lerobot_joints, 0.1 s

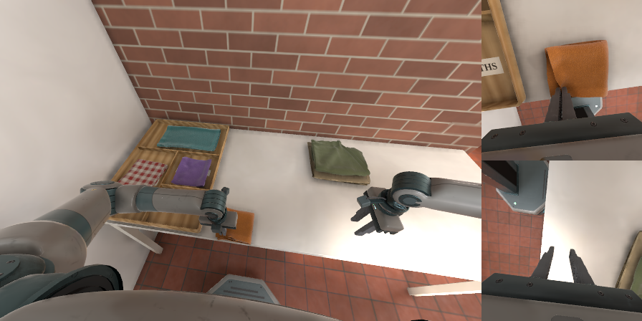R joints 90 70 -123 128 68 -65 -26, 409 -380 940, 0 0 -100, 100 0 0, 39. L joints 42 35 -86 125 44 -91 88, 356 116 828, 0 -3 -100, 0 -100 3, 3. Torso joints 856. Base. Head 8 50. Camera 131 9 1577, 63 9 -77, 14 -99 0
{"right_j1.pos": 90.2, "right_j2.pos": 69.8, "right_j3.pos": -122.9, "right_j4.pos": 128.3, "right_j5.pos": 68.1, "right_j6.pos": -64.9, "right_j7.pos": -26.4, "right_grip.pos": 31, "left_j1.pos": 41.7, "left_j2.pos": 35.3, "left_j3.pos": -86.0, "left_j4.pos": 125.4, "left_j5.pos": 43.9, "left_j6.pos": -90.8, "left_j7.pos": 87.6, "left_grip.pos": 2, "t1.pos": 856.2, "forward.pos": 0.0, "left.pos": 0.0, "turn_left.pos": 0.0, "pan.pos": 7.9, "tilt.pos": 50.0}

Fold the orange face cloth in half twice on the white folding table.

{"right_j1.pos": 90.2, "right_j2.pos": 69.8, "right_j3.pos": -122.9, "right_j4.pos": 128.3, "right_j5.pos": 68.1, "right_j6.pos": -65.0, "right_j7.pos": -26.3, "right_grip.pos": 31, "left_j1.pos": 40.6, "left_j2.pos": 39.3, "left_j3.pos": -84.4, "left_j4.pos": 127.6, "left_j5.pos": 44.3, "left_j6.pos": -85.2, "left_j7.pos": 85.5, "left_grip.pos": 0, "t1.pos": 856.2, "forward.pos": 0.1, "left.pos": 0.0, "turn_left.pos": 0.0, "pan.pos": 7.9, "tilt.pos": 50.0}
